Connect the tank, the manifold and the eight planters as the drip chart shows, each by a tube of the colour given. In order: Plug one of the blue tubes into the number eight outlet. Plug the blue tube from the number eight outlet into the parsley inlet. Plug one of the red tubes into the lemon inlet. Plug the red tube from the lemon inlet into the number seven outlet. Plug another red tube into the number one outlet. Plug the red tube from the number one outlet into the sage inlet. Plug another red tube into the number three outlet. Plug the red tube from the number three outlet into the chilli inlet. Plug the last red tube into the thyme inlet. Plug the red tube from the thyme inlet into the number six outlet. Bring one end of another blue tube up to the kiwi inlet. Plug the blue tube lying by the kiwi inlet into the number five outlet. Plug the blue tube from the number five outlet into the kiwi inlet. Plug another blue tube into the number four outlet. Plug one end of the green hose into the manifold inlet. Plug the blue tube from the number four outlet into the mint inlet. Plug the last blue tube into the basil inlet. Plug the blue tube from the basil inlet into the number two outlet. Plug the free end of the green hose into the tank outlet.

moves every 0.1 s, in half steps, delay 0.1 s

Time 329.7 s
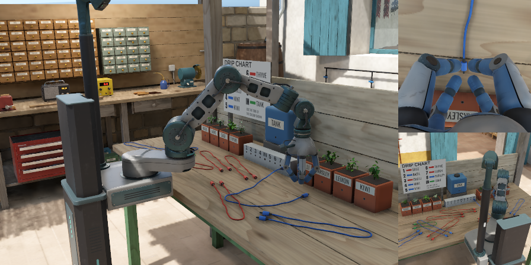C514 R590636603500600500517500599022t500479657i521500657m500521657r480500657e524543607

R493552495
R498538498
R498532502
R500528502
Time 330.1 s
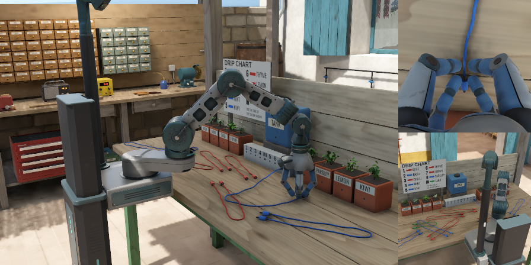C514 R587650601500600500518500598022t500479657i521500657m500521657r480500657e527547606

R500516502
Rt500504500i496500500m500496500r504500500
hold
Rt500504500i496500500
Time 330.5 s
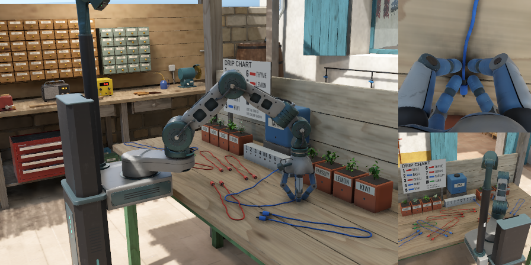C514 R587653601500600500518500598021t500480657i520500657m500520657r480500657e528548606

Rt500504500i496500500m500496500r504500500
Rt500504500i496500500m500496500r504500500
Rt500504500i496500500m500496500r504500500
Rt500504500i496500500m500496500r504500500
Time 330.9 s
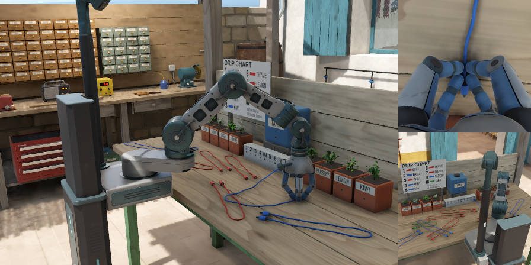C514 R587653601500600500518500598011t500485657i516500657m500516657r485500657e528548606

Rt500505500i495500500m500495500r505500500
Rt500505500i495500500r506500500
Rt500506499i494500499m500494499r507500499
Rt500502499i493500499m500493499r508500499
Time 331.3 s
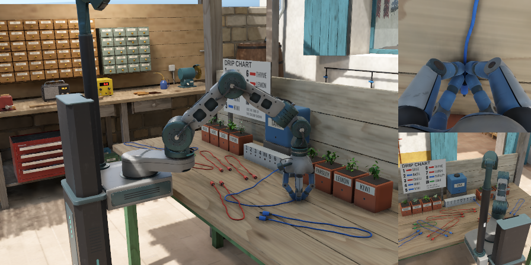C514 R587653601500600500518500598008t500488659i514500659m500515659r486500659e528547606

Ri492500498m500492498r509500498
R498514500i496500498m500491498r509500498
R498506500m500490498r506500498
R496494498t500505498i492500496m500492496r509500496
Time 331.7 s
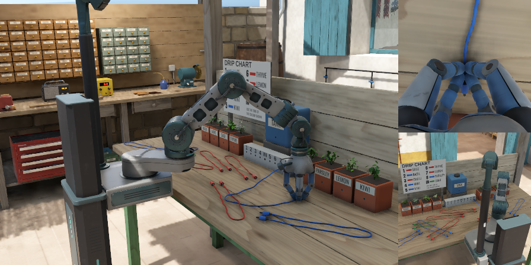C514 R588653601501600500518500598007t500488659i513500660m500513660r487500660e527547606

R498482498t500506497i490500495m500490494r511500494
R500470500i490500496m500490494
R502462502
R500462502t500505498
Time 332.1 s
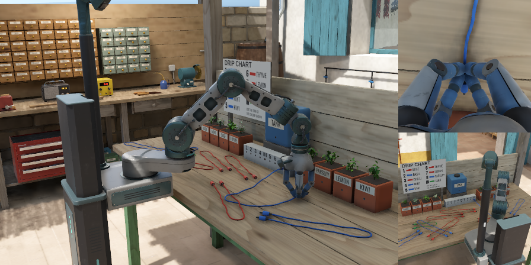C514 R587649601500600500518500598005t500489658i511500658m500513660r488500660e526546606

R500474500
hold
hold
hold
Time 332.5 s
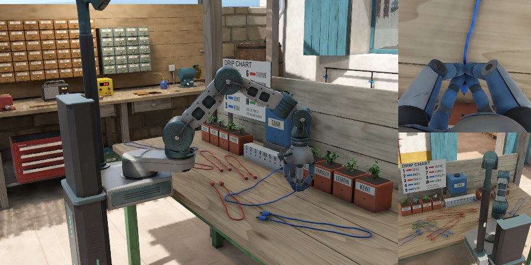C514 R587644601500600500518500598005t500489658i511500659m500513660r488500660e524544606

hold
R500480502502502498500
R501464506504504496500
R508476515503508494500
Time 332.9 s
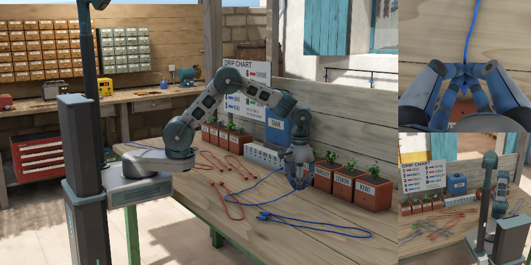C514 R587642602500600500518500598005t500489658i511500659m500513660r488500660e524543606

R518504524505512493500
R533526531505512493500
R539532528505508493500
R538524522
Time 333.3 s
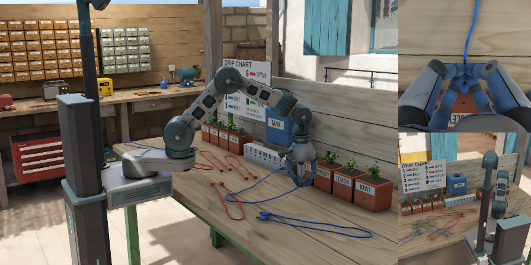C514 R591642606505600503526495597005t500489658i511500659m500513660r488500660e524543608

R532512515
R517504508500500498500
R506500503
hold
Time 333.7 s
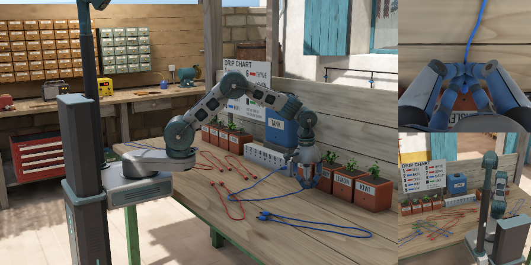C514 R598645610507600504527494596005t500489658i511500659m500513660r488500660e529548609

hold
R510498503498496502500
R519496506495494507500
R519498508
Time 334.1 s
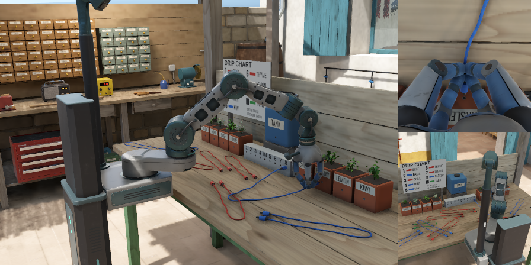C514 R599644610506600504525495597005t500489658i511500659m500513660r488500660e529549610

R515500507498498502500
R510498503
R511498505
hold
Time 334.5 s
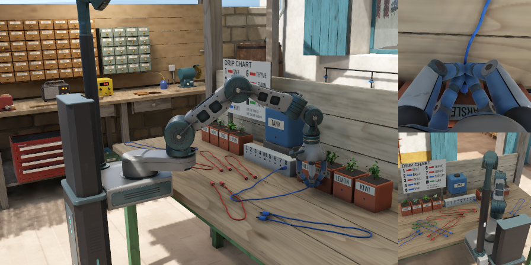C514 R602644611504600502524497597004t500489658i511500659m500513660r488500660e532552611

hold
hold
R504500504502500498500
R507502507502500496500t500506497i490500495m500489494r512500494
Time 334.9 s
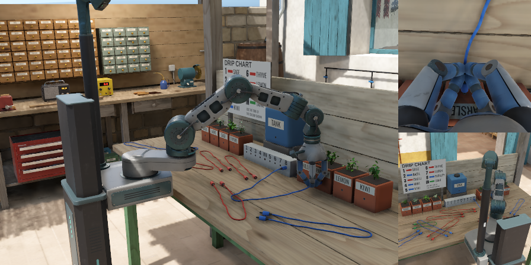C514 R603644612504600502524497597004t500489658i511500659m500513660r488500660e533553612

R509500507501500494500i489500494m500487493r513500493
R511500509503500494500t500508496i487500493m500486492r515500492
R513498509i486500493m500485492r516500492
R515498509503500494500t500509495i485500492m500483491r517500491
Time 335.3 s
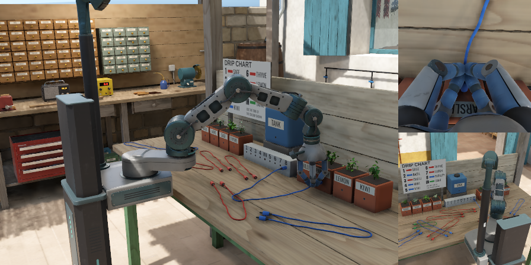C514 R604644613507600504524494597004t500490658i511500659m500512659r488500660e532552611

R517500510t500510495i483500491m500482490r519500490
R517500510t500510494i483500490r519500489
hold
Rm500482490
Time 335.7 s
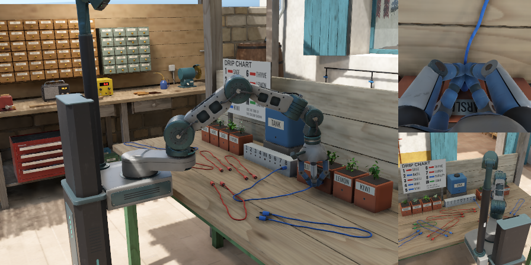C514 R605645613508600505525493597003t500490657i511500659m500512659r489500659e533553611

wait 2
R504498504t500516491i474500483m500472482r528500482
R496498498t500519488i469500478m500467477r533500477
R494500499t500512492i478500485m500476484r524500484
Rt500499498i496500495m500494494r505500494
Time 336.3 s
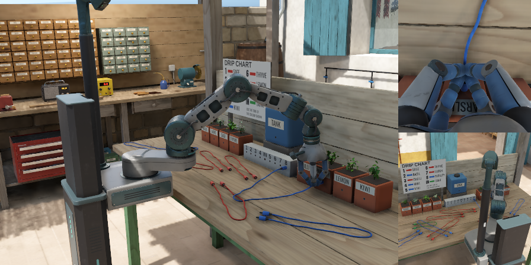C514 R604644613509599505524493597002t500491657i510500658m500512659r489500659e532552611

Rt500489500i510500499m500507498r492500498
Rt500488501i512500500m500509499r490500499
Rt500490502i512500501m500509499r490500499
Rt500496501i506500501m500506500r494500500
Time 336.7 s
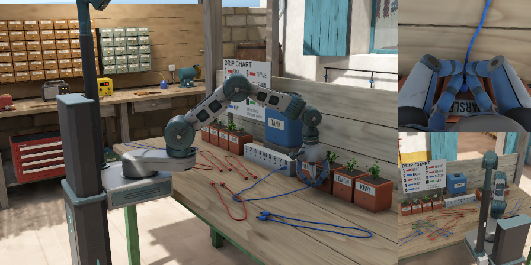C514 R604644613510599505524493597018t500481657i518500657m500518657r482500657e532551611

Ri501500500m500502500r498500500
R500496500i499500500
R488480497r499500501
R467462495500498502500m500499500e469468489
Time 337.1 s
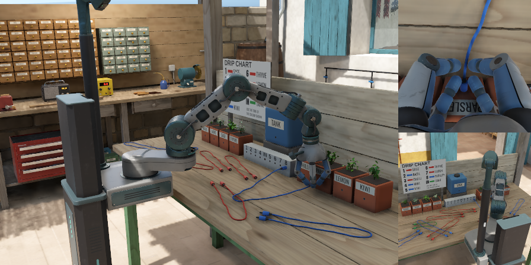C514 R604644613510599505524493597024t500479657i521500657m500522657r479500657e531551611

R436454498500494502500e445448489
R410456505500490502500r501500500e425436493
R399462520498476502500e420438500
R400470526498460504500
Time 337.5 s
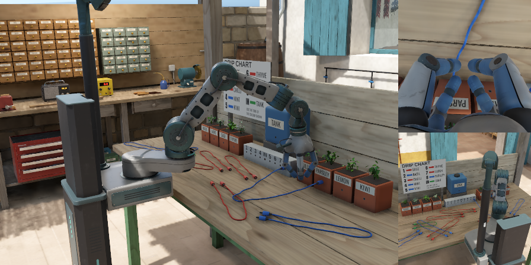C514 R589635614509599506518493598023t500479657i521500657m500521657r479500658e520540609

R402478529496450504500
R407482533496444504500
R409486537497440506500
R411490537497440506500
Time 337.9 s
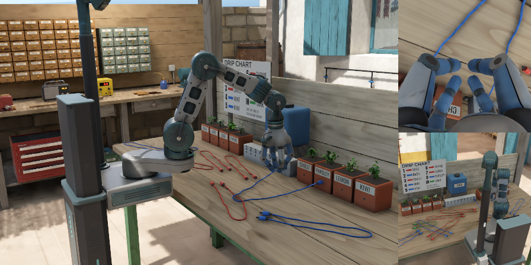C514 R568630620506600506481496598023t500479657i521500657m500521657r479500657e504531610

R411490539496438504500
R409490541496438502500
R410488543494440503500
R410488545494440503500
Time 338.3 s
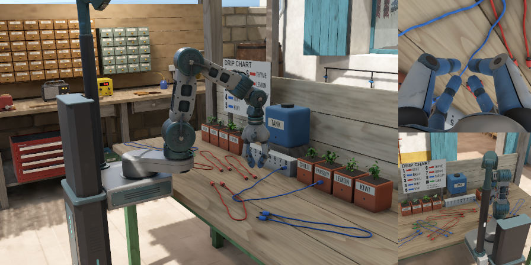C514 R549628628502600504440498580023t500479657i521500657m500521657r479500657e490527610

R410490547496444502500
R410492547496450502500
R416492546496460502500
R426494543498470502500e469504471
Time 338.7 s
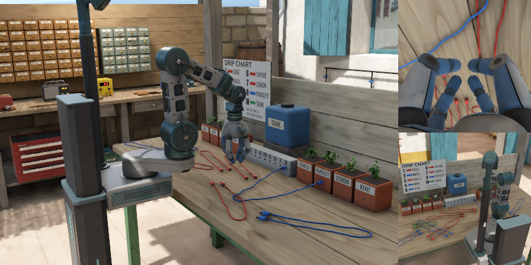C514 R530626638501600500414501551023t500479657i521500657m500521657r479500657e476525607

R443494534500484502500e487502469
R460496522e496500478
R479498514
R493500507500500502500
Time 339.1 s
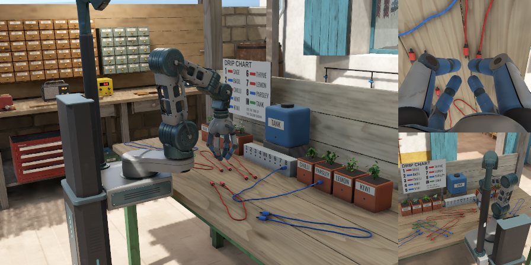C514 R519625644501600500409501542023t500479657i521500657m500521657r479500657e471526602

hold
hold
R505522485e512498499
R509548471500498500500e526496500
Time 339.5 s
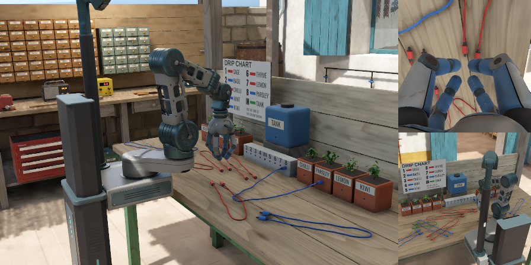C514 R519625644500600500409500542023t500479657i521500657m500521657r479500657e471526602

R512570463e539498506
R513580465500498500500e546502516
R510580475e548510519
R509572485e544516520
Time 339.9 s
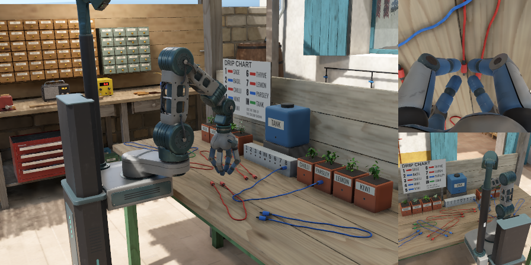C514 R521640637499600499409500541023t500479657i521500657m500521657r479500657e479526604

R505554491502500498500e534516517
R502540496e523514514
R502532498e519512512
R502530500e519512514
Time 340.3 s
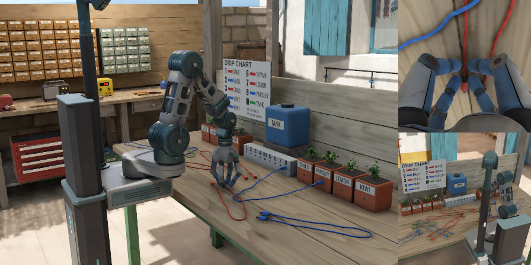C514 R522652635500600500409500541023t500479657i521500657m500521657r479500657e487529608

R500518500e511506509
Rt500504500i496500500m500496500r504500500e507506505
hold
Rt500504500
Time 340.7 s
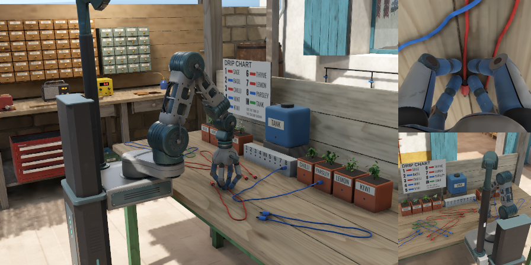C514 R522653635501600500409500541020t500481657i520500657m500519657r481500657e488530609

Rt500504500i496500500m500496500r504500500
Rt500504501i496500501r504500501
Rm500496501
Rt500504500i496500500m500496500r504500500
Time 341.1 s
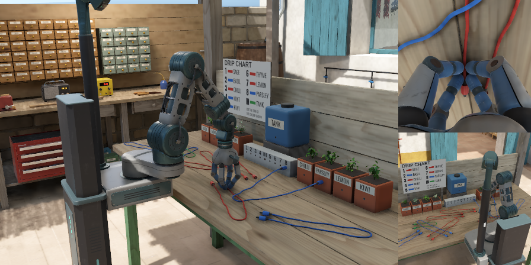C514 R522653636501600500409501541011t500485657i515500657m500516657r485500657e488530609

Rt500505500i495500500m500495500r505500500
Rt500506500i494500500m500494500r506500500
Rt500506499r506500499
Rt500508499i493500499m500493499r508500499
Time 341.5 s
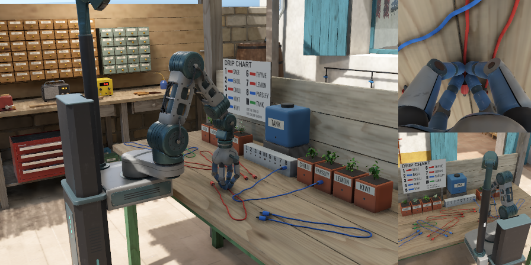C514 R522653636501600500409500541008t500488659i514500659m500515659r486500659e488530608

Rt500503498i491500498m500491498r509500498
R500516500i491500498r510500498
R500508498i495500498m500490498r511500498
R500496498m500489497r506500497
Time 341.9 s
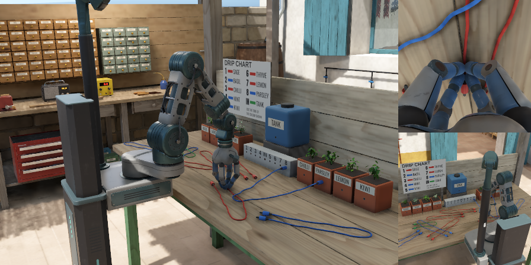C514 R522652636500600500409500541006t500488659i512500660m500513660r488500661e488530608

R500484498t500506498i490500495m500490495r510500495
R500472500t500507497i489500495m500489493r512500493
R500462500
R500460498m500489494
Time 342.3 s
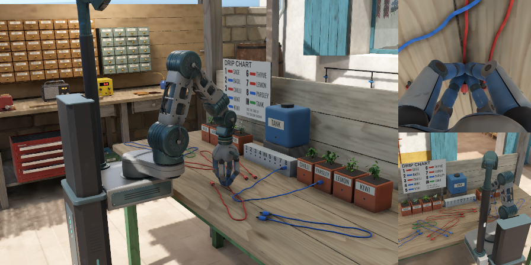C514 R522648635500600500409500541004t500489659i511500660m500513660r488500660e486529606

R500474498
hold
hold
hold
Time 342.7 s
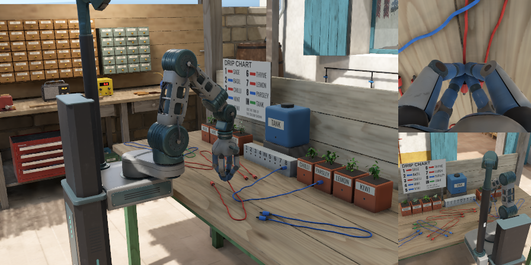C514 R522644635500600500409500541004t500490658i511500660m500513660r488500660e482527603

hold
R517486490500502500500
R536474478500508500500
R556470460502518498500
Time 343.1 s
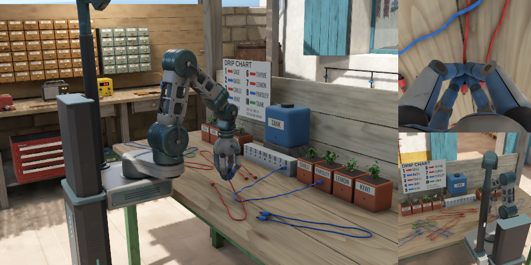C514 R525642634500600500409500542004t500490658i511500660m500513660r488500660e482527603

R571474449502530496500
R581480442502540496500
R583484442502548496500
R581488440501552494500
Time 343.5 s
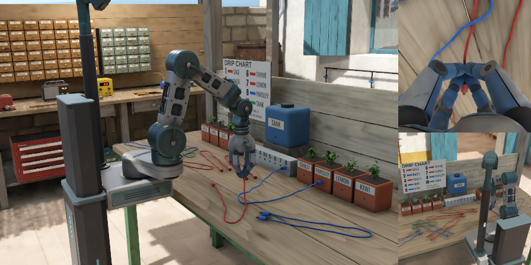C514 R540637623502600501422501562004t500490658i511500660m500513660r488500660e484528600

R577492440501554492500
R575496443501554490500
R575500445499556490500
R575504447497556492500
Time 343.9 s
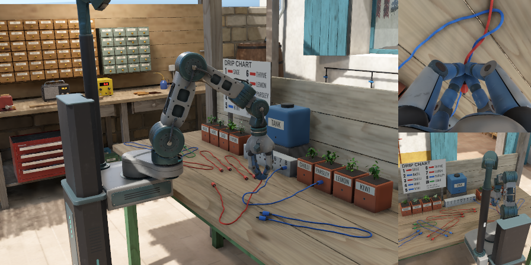C514 R557635610508600501453503588004t500490658i511500660m500513660r488500660e492530598

R577506446497556492500t500506497i489500495m500488494
R579508444497554492500t500507497i489500494r513500493
R581508442497552492500e556532493
R583512448495548492500
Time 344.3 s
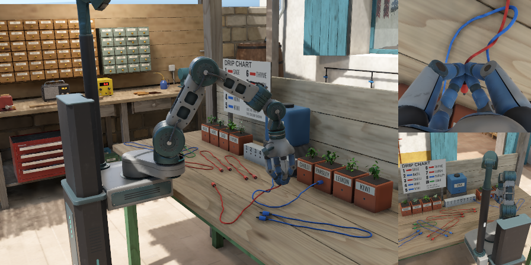C514 R574636599512599495492506600003t500490658i511500660m500512660r488500660e503534598

R588516449495544494500
R594522457495536494500r513500494
R599528462497528494500
R593528481498516496500
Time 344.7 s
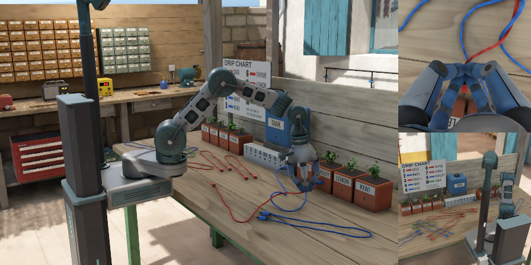C514 R591640589512599489520508598003t500490658i511500659m500512660r488500660e518544597

R580526500
R562518516
R544510518
R523502512t500506497i490500495m500489494r512500494
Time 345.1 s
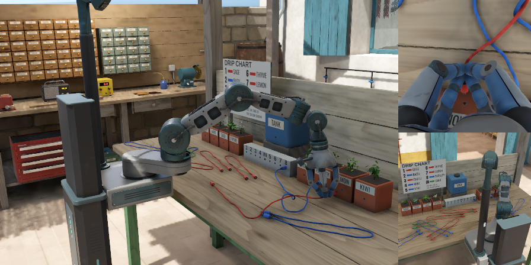C514 R609645588512599488528509596003t500490658i511500659m500512660r488500660e532558601

Rt500505497m500490495
hold
R500500500500500498500
hold
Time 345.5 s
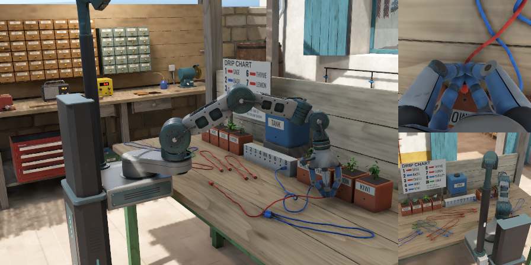C514 R610645589513598487527509596004t500490658i511500659m500512660r488500660e534560602

hold
R508496503496498504500
R513494507495498509500
R515496511497498506500
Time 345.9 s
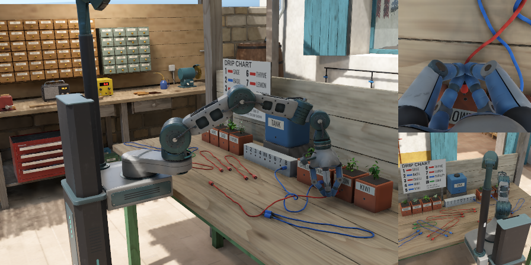C514 R611645589512598487527510596004t500490658i511500659m500512660r488500660e535561603

R511498507
R506498503
R507500505
R507500505
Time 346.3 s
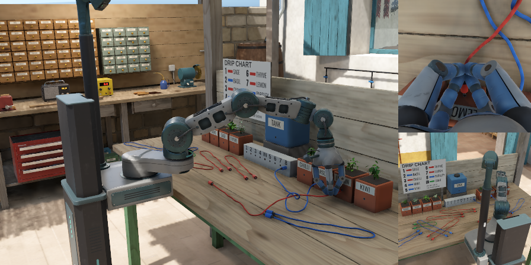C514 R613644591509598485526512596004t500490658i511500659m500512660r488500660e538565606

hold
hold
hold
R504498502502500498500t500506497m500489494
